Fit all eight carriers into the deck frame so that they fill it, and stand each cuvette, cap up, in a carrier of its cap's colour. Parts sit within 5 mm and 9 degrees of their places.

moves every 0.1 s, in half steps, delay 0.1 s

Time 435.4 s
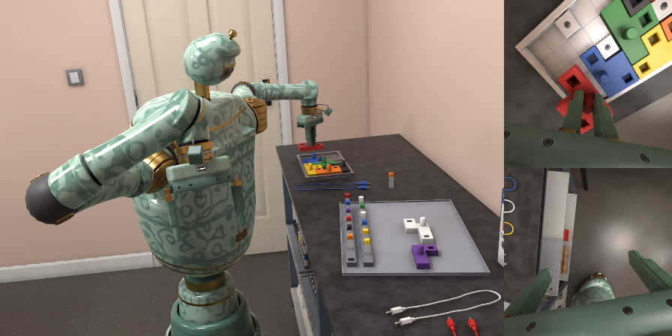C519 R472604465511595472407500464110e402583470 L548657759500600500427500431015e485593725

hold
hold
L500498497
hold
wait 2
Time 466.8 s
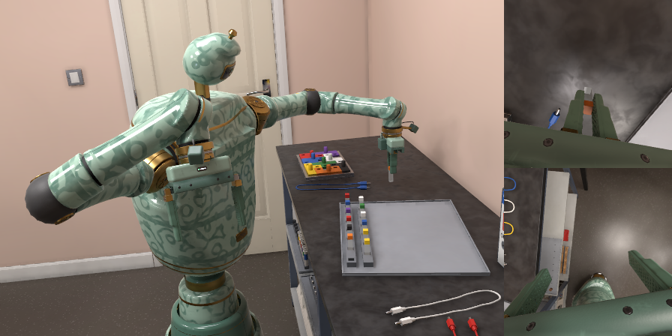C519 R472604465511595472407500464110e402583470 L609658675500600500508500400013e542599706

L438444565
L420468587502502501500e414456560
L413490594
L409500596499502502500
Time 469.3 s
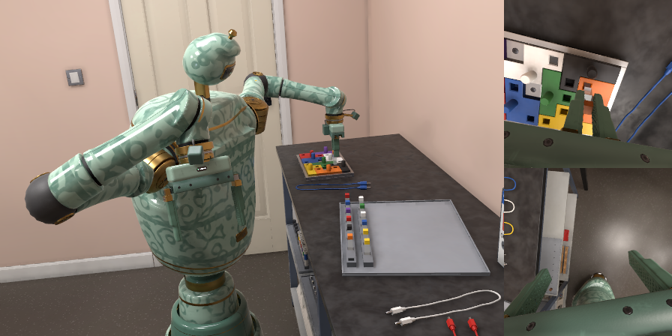C519 R472604465511595472407500464110e402583470 L567660720499600501505501400013e498587724

L500526500
L500516500
L500508500
hold
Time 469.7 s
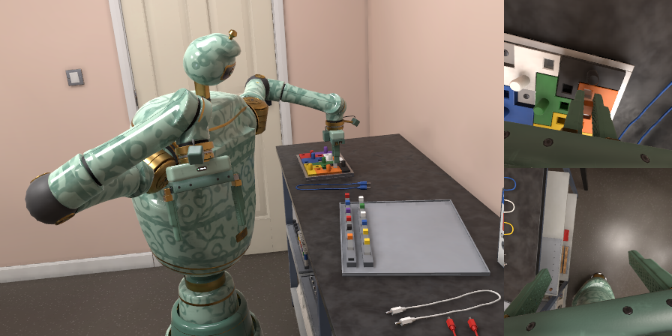C519 R472604465511595472407500464110e402583470 L567665720500600501506501400013e499588724

hold
hold
L500498500500500500516
hold
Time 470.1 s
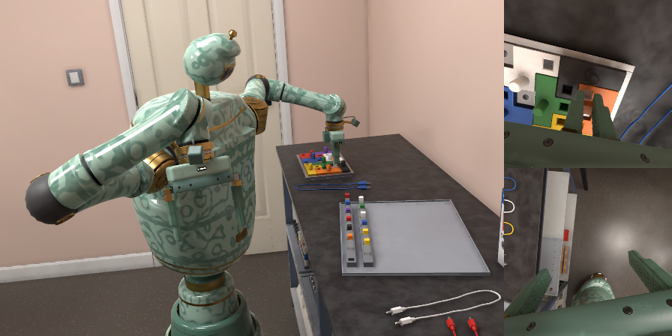C519 R472604465511595472407500464110e402583470 L567665720500600501505501400029e499588724

hold
hold
L498484499
L498458499
L497446479
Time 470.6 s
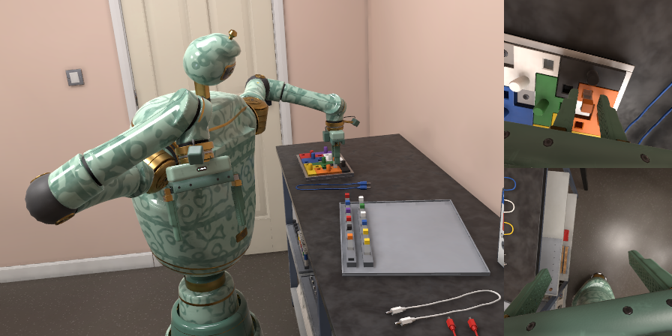C519 R472604465511595472407500464110e402583470 L567663720500600501505501400029e498587724

L496452441500502500500e496484499
L493468401500504500514e507490498
L493484377499504502500e524492497
L491496367499504502500e543494493
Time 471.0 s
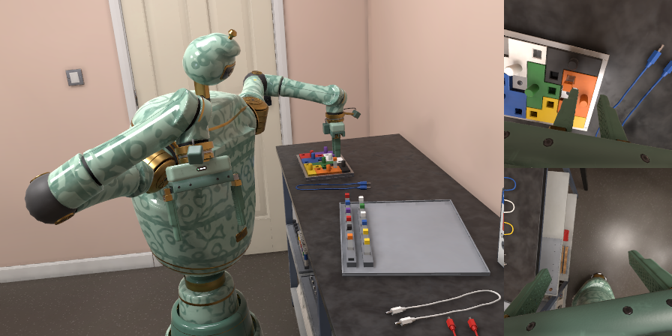C519 R472604465511595472407500464110e402583470 L567654706500600502504502400042e499584724

L493500364499506502500e553502493
L492500366499508502500e564508490
L490500365497508500500e581520480
L490500362497508500500e592530474
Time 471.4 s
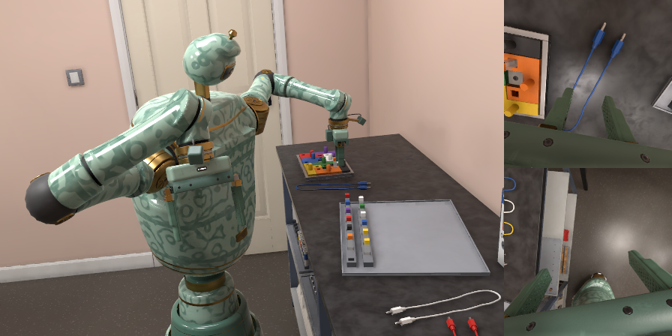C519 R472604465511595472407500464110e402583470 L566654678500600502499502400043e513585721

L493498364497510500500
L492500372499512502500
L491502379499512502500
L492504393497512500500
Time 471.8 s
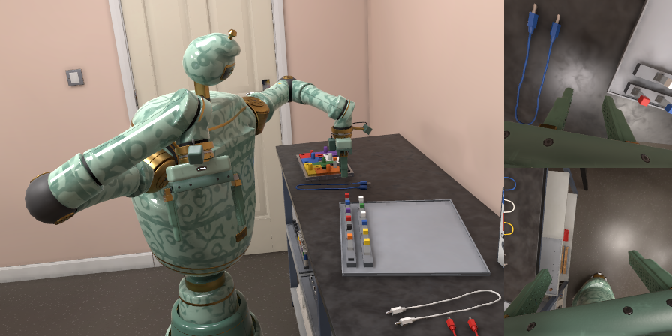C519 R472604465511595472407500464110e402583470 L565654650500600501492501400043e534594712

L495508414497510500500
L496514438
L496520462500504500500
L499516480
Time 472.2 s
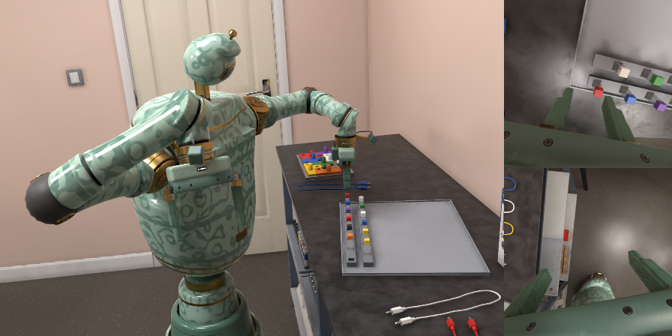C519 R472604465511595472407500464110e402583470 L564656634500600500487500401043e546602703

L499508492
hold
hold
hold
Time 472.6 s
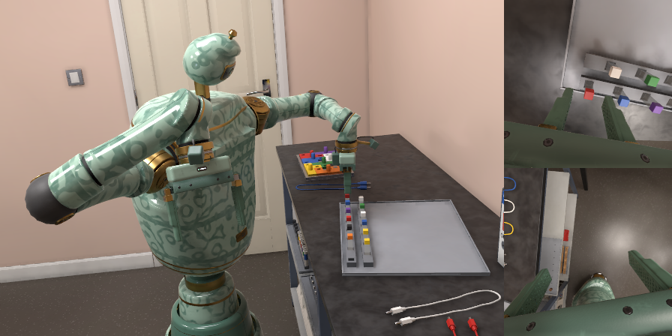C519 R472604465511595472407500464110e402583470 L564658632500600500486500401043e547602702

hold
L502508501
L503520500
L501532498
L498538499
